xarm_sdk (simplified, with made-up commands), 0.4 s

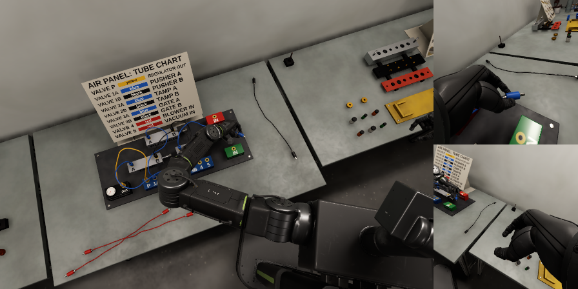R 433 -218 380, -24 35 -91, 82 57 0, 15, tips 13 20 105, 13 58 105, 6 37 62, -8 34 55, -18 33 50. L 444 349 108, -3 -51 -86, -99 16 -5, 3, tips 13 -29 105, 14 -51 106, 6 -38 53, -8 -36 47, -18 -35 43. Base. Camera -24 353 1220, 34 7 -94, 18 -98 -1
right.set_servo_cartesian([433.5, -218.5, 380.3, 179.9, -25.0, 125.1])
right.set_gripper_position(154)
right.move_thumb(12.5, 20.2, 104.8)
right.move_index(13.0, 58.1, 105.4)
right.move_middle(5.6, 36.8, 62.3)
right.move_ring(-8.2, 34.0, 55.2)
right.move_little(-17.9, 33.0, 50.2)
left.set_servo_cartesian([444.0, 349.1, 108.0, -176.4, -30.3, -101.0])
left.set_gripper_position(31)
left.move_thumb(13.3, -28.9, 104.6)
left.move_index(13.8, -50.7, 105.7)
left.move_middle(5.7, -38.1, 52.5)
left.move_ring(-8.2, -35.8, 46.9)
left.move_little(-18.2, -34.8, 43.0)
base.move(0.0, 0.0, 0.0)

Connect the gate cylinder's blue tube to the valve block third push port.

right.set_servo_cartesian([432.9, -218.5, 380.5, 179.9, -25.0, 125.1])
right.set_gripper_position(151)
right.move_thumb(12.6, 21.0, 104.8)
right.move_middle(5.5, 36.9, 62.4)
right.move_ring(-8.3, 34.2, 55.1)
right.move_little(-17.9, 33.1, 50.0)
left.set_servo_cartesian([372.6, 380.6, 119.3, -177.9, -11.9, -119.4])
left.set_gripper_position(0)
left.move_thumb(14.0, -44.7, 99.3)
left.move_index(15.9, -34.9, 99.5)
left.move_middle(5.7, -38.1, 52.4)
left.move_ring(-8.3, -35.6, 47.0)
left.move_little(-18.0, -34.8, 43.0)
base.move(-0.1, 0.0, 0.0)
